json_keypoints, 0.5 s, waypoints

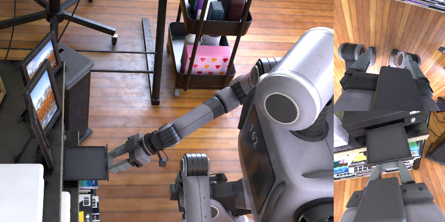R 440 -314 26, 77 0 -64, 0 -100 0, 49. L 278 -28 179, 0 0 -100, 0 -100 0, 94. Camera 582 771 1460, -17 -66 -73, -99 11 14
{"right": {"points": [348.0, -314.0, 102.5, 440.4, -279.6, 25.8, 440.2, -348.8, 25.8]}, "left": {"points": [278.0, -28.1, 298.7, 277.9, -85.1, 178.7, 278.0, 28.9, 178.7]}}

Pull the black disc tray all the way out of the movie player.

{"right": {"points": [345.8, -313.8, 103.5, 437.0, -256.6, 25.7, 437.4, -370.6, 25.8]}, "left": {"points": [277.9, -28.0, 298.7, 277.9, -85.0, 178.7, 278.0, 29.0, 178.7]}}
